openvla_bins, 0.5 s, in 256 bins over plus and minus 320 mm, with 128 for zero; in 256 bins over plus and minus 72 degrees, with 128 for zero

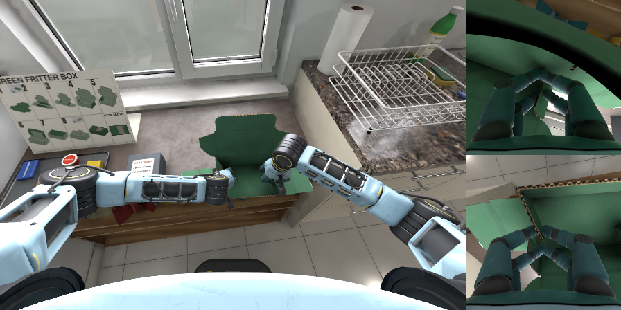R 141 80 676, -2 41 91, -100 0 -2, 0, tips 18 -12 127, 19 3 124, -19 5 125, -19 -5 125. L -34 84 710, 5 -3 100, -92 39 6, 0, tips 17 0 128, 19 -9 130, -19 -7 132, -19 6 129. Base. Head 0 56. Camera 1399, 0 -56 -83

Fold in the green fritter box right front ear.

121 132 127 128 126 122 0 128 124 131 128 134 132 128 135 133 128 122 133 128 128 128 128 128 128 0 128 128 128 128 128 128 128 128 128 128 128 128 128 128 128 128 128
